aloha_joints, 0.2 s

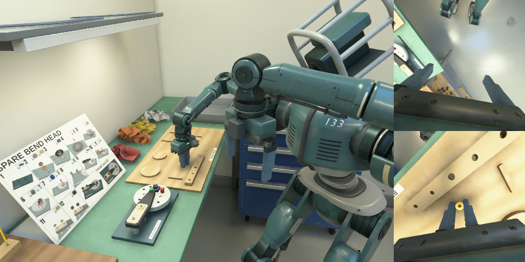R joints 65 98 -82 116 -94 74 -89, 309 -462 24, 0 0 -100, 95 32 0, 18. L joints 128 20 -97 88 -55 97 -112, 414 47 328, 0 0 -100, 0 100 0, 110. Torso joints 331. Base. Camera 779 442 662, -46 -78 -43, -85 53 -4
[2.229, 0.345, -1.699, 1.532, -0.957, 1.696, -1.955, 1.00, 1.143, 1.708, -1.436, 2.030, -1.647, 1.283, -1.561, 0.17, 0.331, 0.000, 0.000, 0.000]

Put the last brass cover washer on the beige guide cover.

[2.229, 0.346, -1.699, 1.533, -0.957, 1.696, -1.955, 1.00, 1.169, 1.707, -1.387, 2.044, -1.619, 1.351, -1.551, 0.00, 0.331, 0.000, 0.000, 0.000]
